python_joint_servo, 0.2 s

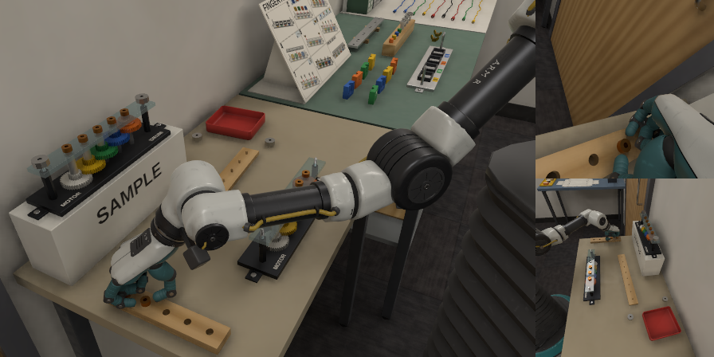R joints 40 -3 54 -4 -56 3, 659 -205 14, 0 0 -100, 100 -1 0, 14, tips 17 27 106, 18 67 108, 6 44 74, -10 41 66, -21 39 60. Torso joints 371. Base. Camera 605 302 608, -23 -77 -59, -96 28 0
arm.servo_j([0.704, -0.051, 0.939, -0.076, -0.977, 0.049])
arm.gripper.move(0.014)
arm.move_thumb(0.017, 0.027, 0.106)
arm.move_index(0.018, 0.067, 0.108)
arm.move_middle(0.006, 0.044, 0.074)
arm.move_ring(-0.010, 0.041, 0.066)
arm.move_little(-0.021, 0.039, 0.060)
torso.move(0.371)
base.move(0.000, 0.000, 0.000)

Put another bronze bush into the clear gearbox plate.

arm.servo_j([0.707, -0.052, 0.936, -0.076, -0.979, 0.049])
arm.move_thumb(0.017, 0.026, 0.107)
arm.move_index(0.017, 0.067, 0.108)
arm.move_middle(0.006, 0.043, 0.075)
arm.move_little(-0.021, 0.039, 0.059)
